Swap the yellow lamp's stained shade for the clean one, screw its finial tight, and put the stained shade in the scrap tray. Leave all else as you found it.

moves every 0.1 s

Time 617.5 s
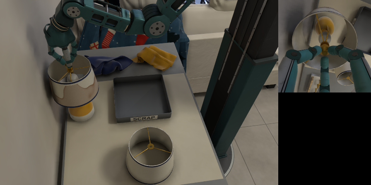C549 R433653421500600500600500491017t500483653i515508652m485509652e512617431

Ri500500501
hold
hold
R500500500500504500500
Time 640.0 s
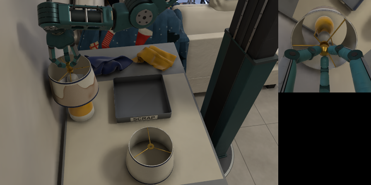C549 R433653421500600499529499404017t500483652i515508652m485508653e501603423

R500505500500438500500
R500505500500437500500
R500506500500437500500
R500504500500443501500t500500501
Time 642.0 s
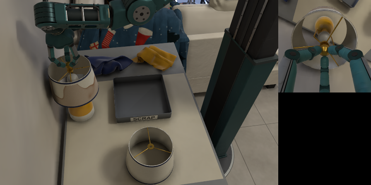C549 R433653421500600499519499402017t500483652i515509652m486508653e499601422

R500506501500438500500
R500506501500437500500
R500506501500437501500
R500506501500437501500
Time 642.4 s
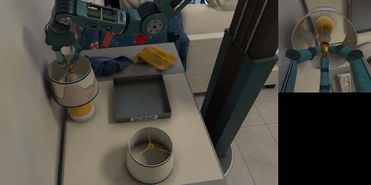C549 R433653421501600500587499451017t500484652i515509652m485508653e509614428

R500502501500452501500
R499497501500476501500t500499501i499499500
R499495501500508500500
R500497500500537500500
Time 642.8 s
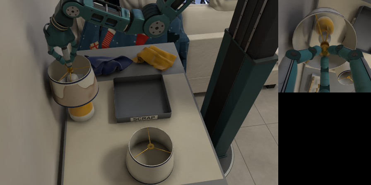C549 R433652422501600500599499484017t500483653i514508653m485508653e511616431

R500498499500555500500t500500499
R500499499500560501500
R499499499501561501500
R499500499501561500500i501500500
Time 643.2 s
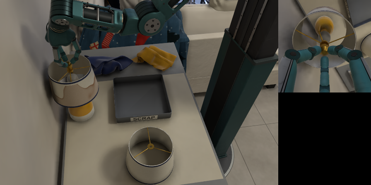C549 R434652421500600499557499418017t500483652i514508653m486508653e505609425

R498499500501560500500
R499499501500558500500
R500499501500546500500
R501499501501525499500
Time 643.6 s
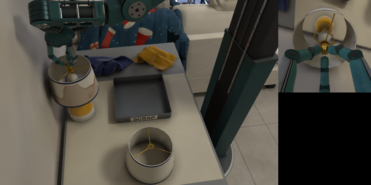C549 R433652421499600500482499402017t500483652i515508653m486508653e494593422

hold
hold
hold
R499506500
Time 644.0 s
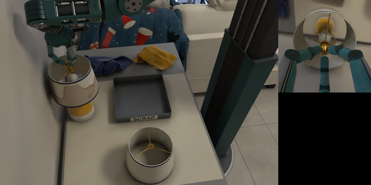C549 R433651421500600500475500403017t500483652i515508653m486508653e492590421

R499511500499496500500
R499509500499479501500
R500506499500460501500
R501505499500447500500
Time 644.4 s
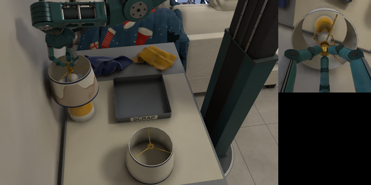C549 R433653421499600499502499400018t500483652i515509652m486508652e497597422

R500505500500441500500t500501500
R500505501500438500500
R500505500500438500500
R500505500500438501500t500501501
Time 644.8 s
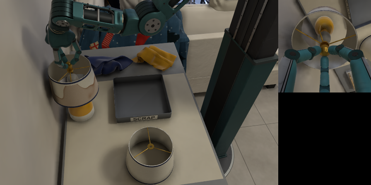C549 R433653421501600499576499435018t500483652i515509652m486508652e508612426

R500505501500439501500i499499501
R499501501500455501500
R499497500t500501500
R499496500500511500500
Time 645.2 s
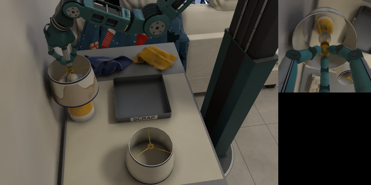C549 R433652421500600500600500490018t500483653i515509653m485509653e512616431

R500497500500539500500
R500498499500556500500i499500499
R500498499500561500500i500500499
R500499499501561500500t500499500
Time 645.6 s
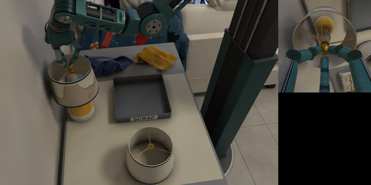C549 R433652421501600499572499430016t500484653i514508653m485508653e507611426

R499500500501561500500
R499500500501560500500
R499499501500559500500
R500501501501544500500
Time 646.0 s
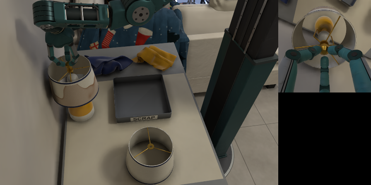C549 R433652421500600499495499400017t500483653i514508652m485508653e496596422

R501507502501522500500
R501509500500493500500
R500505499499467500500
R500505499500450499500
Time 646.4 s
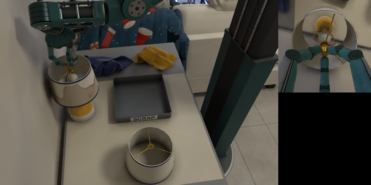C549 R433653421499600499495499400017t500482653i514508652m486508653e496596422

R500505500500442500500t500501499
R500505500500439500500
R500505500500437500500i501501501
R500505500500437501500
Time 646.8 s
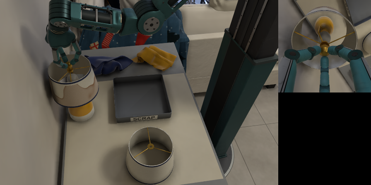C549 R433653421501600499570499428017t500482652i514508652m486508653e507611426

R500505500500437501500t500502500
R500505500500446501500
R499505500500469501500i501501502
R499505500500489501500
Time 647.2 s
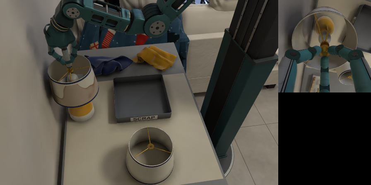C549 R433653421500600500599500489017t500483652i515508652m485508653e512616431

hold
hold
Rt500497500i505503501m496502500
R499505500t500490500i511506501m490506500
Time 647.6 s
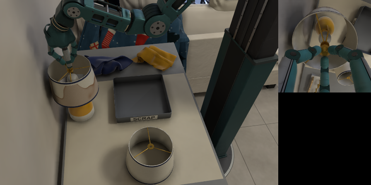C549 R433653421500600500600500491020t500482652i516509653m484509652e512617431

Rt500488499i512507500m489506499
Ri510506500m493504500
R500499500t500497500i502501499m498501500
R501498500500503500500t500501501i498499500
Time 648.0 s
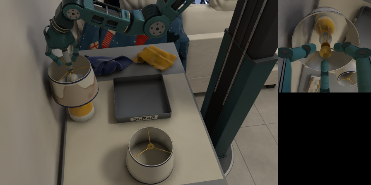C549 R433654421500600500600500491041t500472652i526515653m476514652e512617431

R501499500500523500500
R500501500500545500500m501499500
R500502499500557500500t500501500
R499502499500560500500
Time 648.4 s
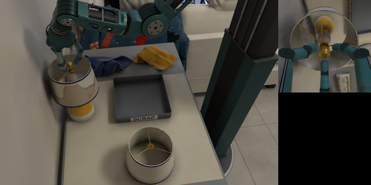C549 R434654421500600499576499435037t500473653i523514653m477513652e509614427

R499502499501560500500
R499501500501559500500
R500501501501556500500
R500502501500552500500
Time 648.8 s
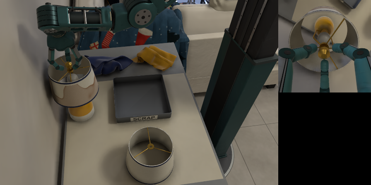C549 R433655421500600500504500400037t500474653i523513653m477513652e499601422

R500502501500538500500
R500501500500519500500
hold
hold
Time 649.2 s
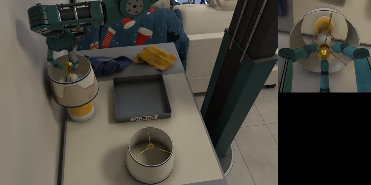C549 R433656421500600500479500402037t500474653i523513653m477513652e493592422

hold
hold
R500500501500499499500t500504500i496498500m502499501
R499500501500498499500t500506500i495497500m504498501
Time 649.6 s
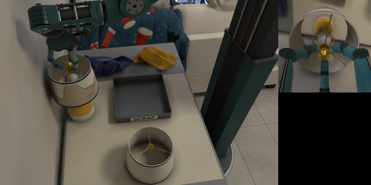C549 R433656421500600500480500402034t500475653i522513653m478513653e493592421

R499500501500497500500i495497500m504498500
R500500500500495500500t500506500i495497500m506497500
R500500500500492500500t500506500i495497500m506497500
R500500500500487500500t500503500i494497500m505497500
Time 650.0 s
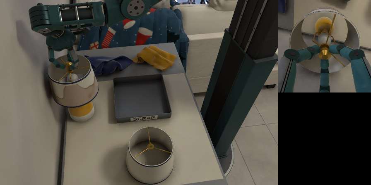C549 R433656422501600500488500401023t500481654i518510654m483510653e494593422

R500500500500473501500t500500499i499499499
R500501500500460501500t500507497i492495496m507496496
R500501500500452500500t500512495i486492492m513492493
R500500500500450500500t500516493i481489490m517490490
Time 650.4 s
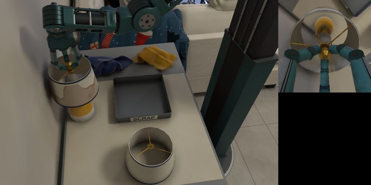C549 R433656421501600500544499410021t500482653i517510653m484509653e502605423

R500500500500450500500i482489489
R500500500500451501500
R500500500500451501500
R500499500500453501500i482490490
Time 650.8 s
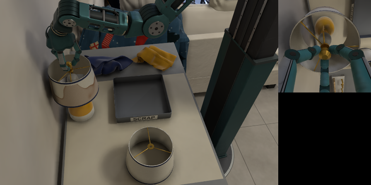C549 R433656421500600500591500459020t500482653i516509653m484509653e510615428

R500497500500461500500
R500496500500471500500
R500497500500484500500
hold
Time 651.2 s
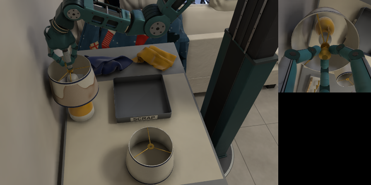C549 R433654421500600500600500493020t500482653i516509653m484509653e512617431

R500500500499499500500
hold
hold
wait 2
R501499501
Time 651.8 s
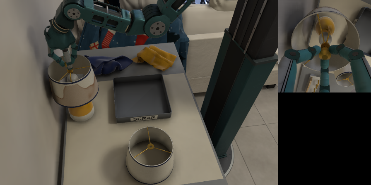C549 R433655421500600500600500494020t500482653i516509653m484509653e512617432

hold
R501499501
hold
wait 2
R501492500
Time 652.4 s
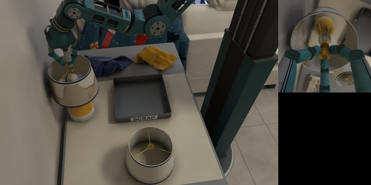C549 R433654422500600500600500494020t500482653i516509653m484509653e513617432

R505483500
R515479498500501500500
R529481496500503500500
R546488491500504500500
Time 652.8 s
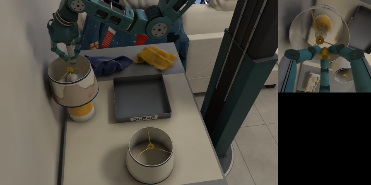C549 R439647421500600499600500492020t500482653i516509653m484509653e515619431

R559497487501505500500
R565509484501505499500
R565518483500506499500
R563526482500507499500
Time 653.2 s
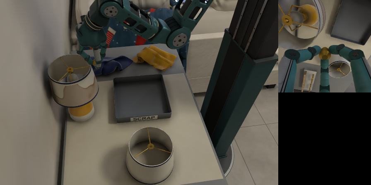C549 R464649415499600500599501485020t500482653i516509653m484509653e533629430

R560531483500508499500i483489490m517490490
R558536483500509498500
R555540485500509499500i483489490
R554543486500509499500i483489490
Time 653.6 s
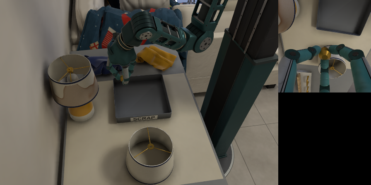C549 R488663408499600500596501473020t500482653i516509653m484509653e555636434

R553544488500509499500i483489490
R553545489500510499500t500512494i486490492m514492492
R552546490500510500500t500513494i484489491m516491491
R551547491499510500500t500514493i483489490m516490490
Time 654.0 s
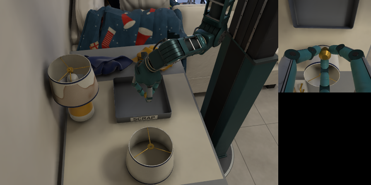C549 R509682403499600501592501460020t500482653i516509653m484509653e569637444

R549547491499510499500i483489490
R548547490499510499500i483489490
R547547490499509499500i483489491
R547546492499508499500i483489491
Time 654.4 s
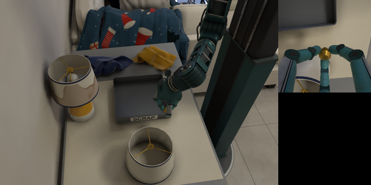C549 R529701399499600500586501448020t500482652i516509653m484509652e570636451

R546544494500507499500i483489491
R540539496500506499500i483488490
R532533496499505499500i483488490
R520524497499503498500t500513494i483488490
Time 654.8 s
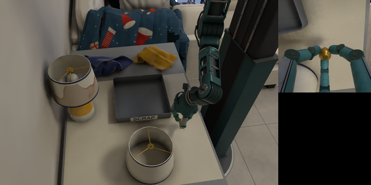C549 R546718398498600500581501441020t500482652i516509653m485509652e567636449

R511517499i483488490
R504513499i483488490
R501511500t500511495i486490492m514492492
R500506500t500509496i488491493m512493494
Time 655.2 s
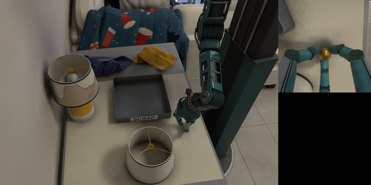C549 R548724397500600500580500441020t500482652i516509653m484509652e566637446

R500502500i488491493
Ri488491493
Ri488491494m512493494
R500500500i488491494
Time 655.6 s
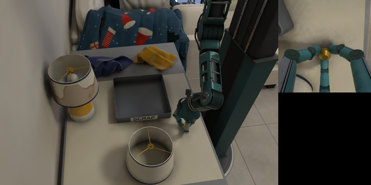C549 R548725397500600500580500441020t500482652i517510653m484509652e566637446

R500502500i488491494
R500504500i488491493
R500500500t500510496i487490493
Rt500511495i486490492m513492492
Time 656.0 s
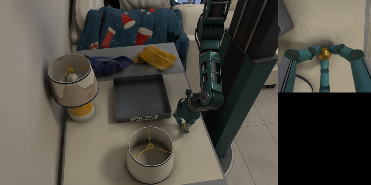C549 R548725397500600500580500441020t500482653i516509653m484509652e566637445

R500500500i486490492
Ri486490492
Ri486490492m513492493
Ri486490492
Rt500509496i488491494m511493495
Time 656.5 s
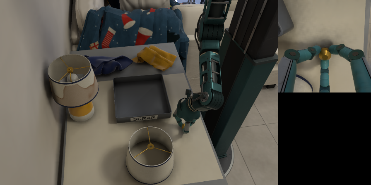C549 R548725397500600500580500441020t500482652i516509653m484509652e566637445

Rt500504499i495496498m505497498
Rt500499500i501500500m500500499
Rt500499500m499500500
Rt500498500i501501500m499501500
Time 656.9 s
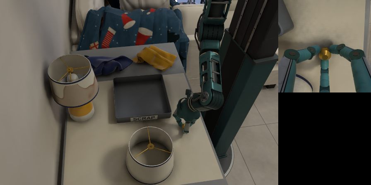C549 R548725397500600500580500441023t500481653i518510653m483510652e566637446

Rt500498500i502501500m498501500
Rt500495500i504502500m496502500
Rt500490499i508505499m491505499
Rm492504500
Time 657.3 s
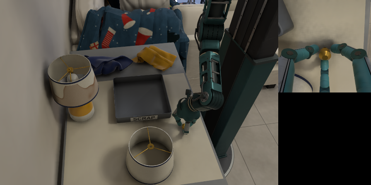C549 R548725397500600500580500441032t500476653i521512653m479512652e566637446

Rt500494500
Ri502501500
hold
hold
R500493500
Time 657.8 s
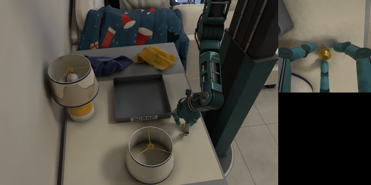C549 R548725397500600500580500441044t500469653i526515652m474515652e566637446

R499483500
R495470500
R489461500500501500500
R478453501
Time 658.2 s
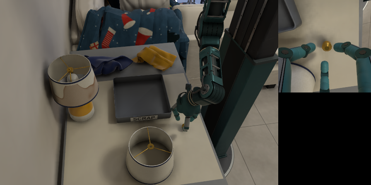C549 R546714397500600500580500440044t500470653i526515652m474515652e567636450

R467450502500502500500
R459449504
R456451507501502501500
R454454508501503501500
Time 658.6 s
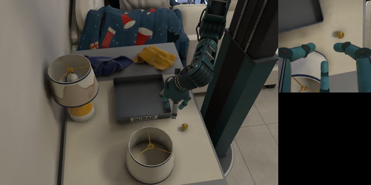C549 R531694399501600499579499438044t500470653i526515652m474515652e570636450

R452456507501503501500
R450457509501503500500
R450457510500503500500
R448458512500504501500
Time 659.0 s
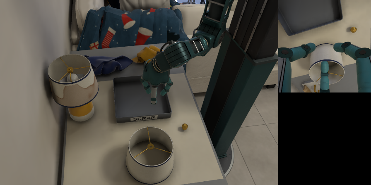C549 R512676403501600499576499435044t500470653i526515652m474515652e565637440

R447460513501505501500
R446462514501505501500
R444465515501505501500
R443470516501505501500
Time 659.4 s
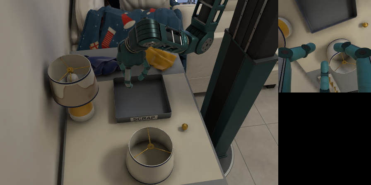C549 R490660408501600499571499430044t500470653i526515652m474515652e549634430

R442474517501505501500
R441480518500505500500
R440485518500505500500
R438492517500505501500
